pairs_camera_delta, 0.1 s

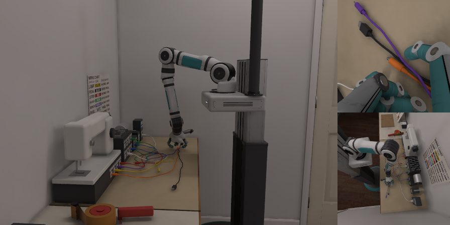R 62 220 2025, 6 63 77, -63 62 -46, 42, tips 0 25 113, 36 -12 146, -16 -19 81, -22 31 147, -27 -9 147. Base. Camera 561, 0 -99 -15

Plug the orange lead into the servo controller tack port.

position x=+0 y=-10 z=-2 rotation rx=+0.1 ry=+0.0 rz=+0.0 grip=+2 thumb thumb_x=+0 thumb_y=+4 thumb_z=-6 index index_x=+0 index_y=+0 index_z=+0 middle middle_x=+1 middle_y=+0 middle_z=+2 ring ring_x=+0 ring_y=+0 ring_z=+0 little little_x=+0 little_y=+0 little_z=+0 | base forward=+0 left=+0 turn_left=+0.0
